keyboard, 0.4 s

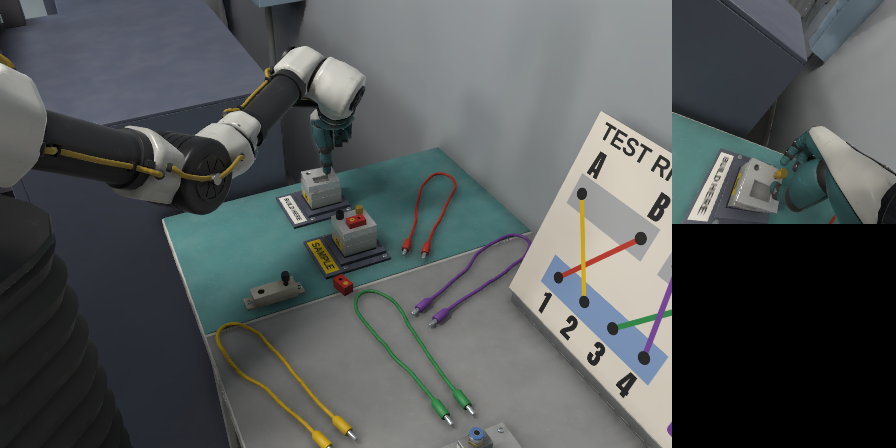R -39 635 1026, 0 100 0, -15 0 99, 14, tips 15 26 125, 15 67 125, 7 44 74, -10 40 65, -21 39 59. Base. Camera 717, -2 61 79, 100 3 0

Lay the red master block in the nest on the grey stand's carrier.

> r19 x1 index 0 -1 1
